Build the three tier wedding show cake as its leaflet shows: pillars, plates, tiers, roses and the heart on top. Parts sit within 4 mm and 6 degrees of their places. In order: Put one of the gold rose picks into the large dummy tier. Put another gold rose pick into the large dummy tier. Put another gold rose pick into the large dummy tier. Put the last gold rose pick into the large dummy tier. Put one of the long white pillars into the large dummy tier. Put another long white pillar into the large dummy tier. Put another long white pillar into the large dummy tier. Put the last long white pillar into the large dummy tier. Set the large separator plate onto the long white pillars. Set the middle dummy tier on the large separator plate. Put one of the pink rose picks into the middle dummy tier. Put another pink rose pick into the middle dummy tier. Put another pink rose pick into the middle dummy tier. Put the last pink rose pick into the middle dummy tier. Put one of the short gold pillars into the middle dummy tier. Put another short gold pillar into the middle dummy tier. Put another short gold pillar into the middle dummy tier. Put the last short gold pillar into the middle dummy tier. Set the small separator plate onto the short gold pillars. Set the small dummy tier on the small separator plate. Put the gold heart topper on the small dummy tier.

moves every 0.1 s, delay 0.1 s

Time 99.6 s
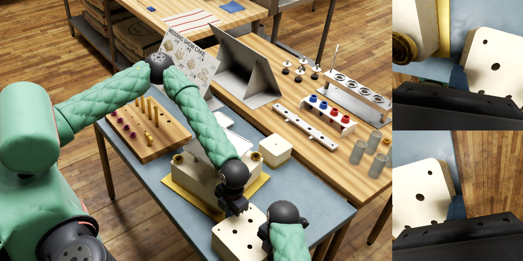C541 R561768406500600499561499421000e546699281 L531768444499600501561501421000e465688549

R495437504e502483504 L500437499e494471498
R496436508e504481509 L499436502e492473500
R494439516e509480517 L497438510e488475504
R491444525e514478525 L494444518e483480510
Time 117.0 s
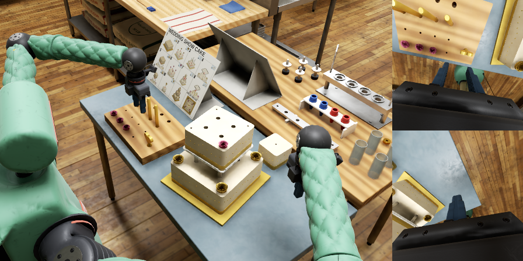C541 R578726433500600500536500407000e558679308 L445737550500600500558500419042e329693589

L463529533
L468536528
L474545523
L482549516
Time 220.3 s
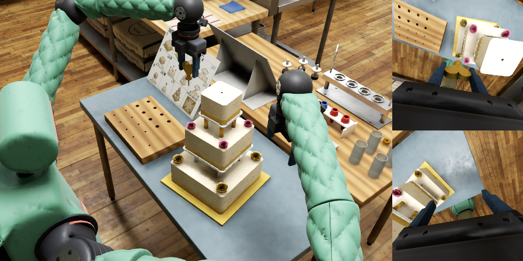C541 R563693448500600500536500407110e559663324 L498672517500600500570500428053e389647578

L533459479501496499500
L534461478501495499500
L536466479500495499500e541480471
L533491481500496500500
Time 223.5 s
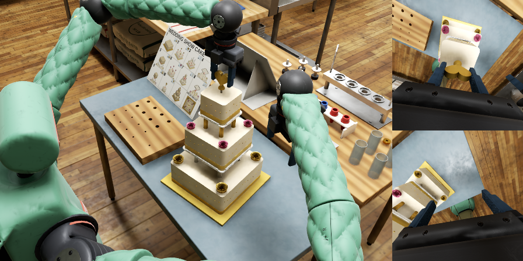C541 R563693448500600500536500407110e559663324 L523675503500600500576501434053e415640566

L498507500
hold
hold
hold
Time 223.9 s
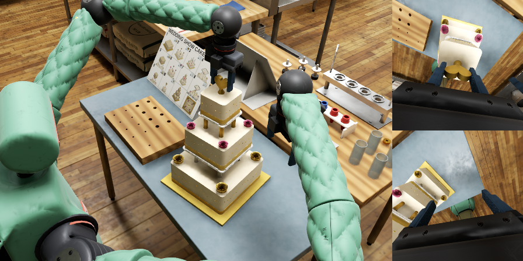C541 R563693448500600500536500407110e559663324 L522677503500600500576500435053e415641567

L499500500500500500515
hold
hold
hold
L498496500
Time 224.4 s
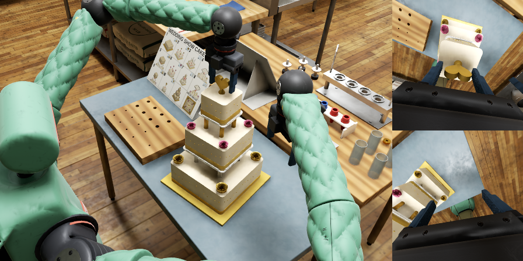C541 R563693448500600500536500407110e559663324 L523678503500600500576501435068e415641567

L498486500
L497474501500500499503
L489464505e495490496
L478462510500500500510e486490500
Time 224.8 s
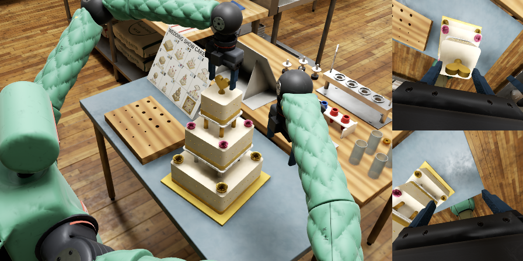C541 R563693448500600500536500407110e559663324 L523673503500600500576500435071e415639566

L464473518e474497509
L454489524500500500508e464507518
L450500527e459514522
L449502527500500500509e458515521
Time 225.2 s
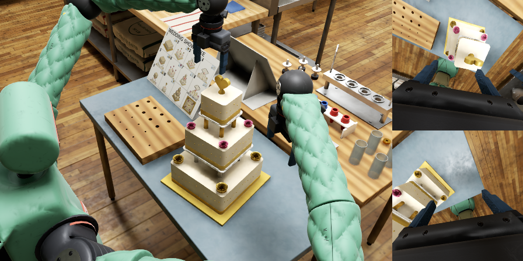C541 R563693448500600500536500407110e559663324 L510662509500600501576500435089e402637569

L449502526e457516520
L450501525500500501508e457517518
L451501524e458517515
L453501524500500501504e459519514
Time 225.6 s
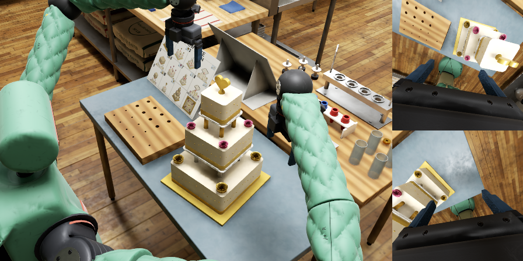C541 R563693448500600500536500407110e559663324 L487664521500600501576500434106e377644579

L462501519e468516510
L472501514
L485500506
L494499502500500500500
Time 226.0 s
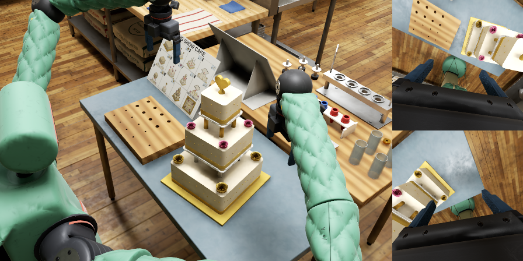C541 R562693448500600500536500407110e559663324 L474665528500600500575500434110e367648581

L499498499
hold
hold
hold
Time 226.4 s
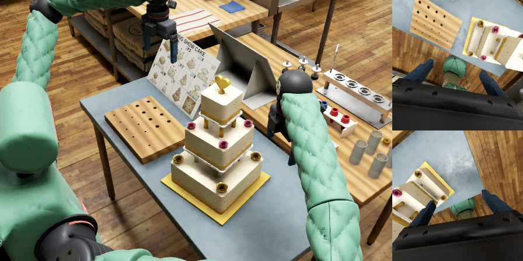C541 R563693448500600500536500407110e559663324 L473665529500600500575500434110e365649582

L499499499
L500498498
hold
hold
L499499499
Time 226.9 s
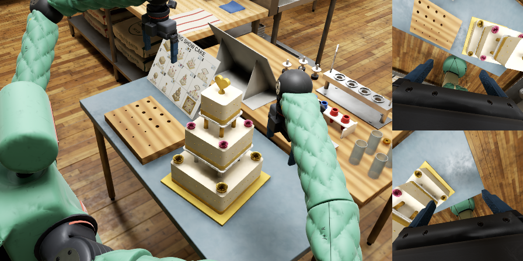C541 R563693448500600500536500407110e559663324 L473665528500600500575500434110e366649581

hold
hold
hold
hold
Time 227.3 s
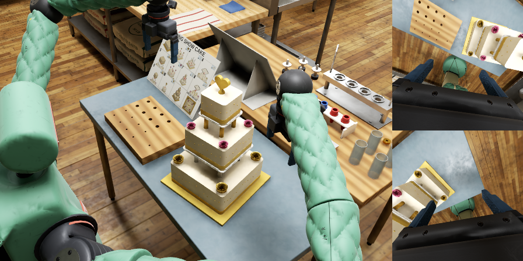C541 R563693448500600500536500407110e559663324 L473665528500600500575500434110e366649581

hold
hold
hold
hold
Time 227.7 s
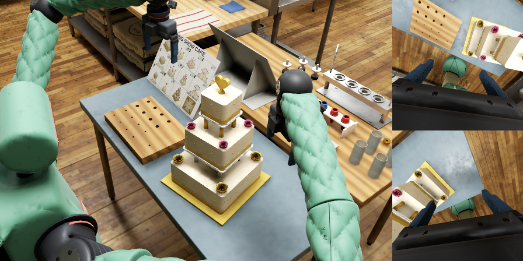C541 R563693448500600500536500407110e559663324 L473665528500600500575500434110e366649581

done
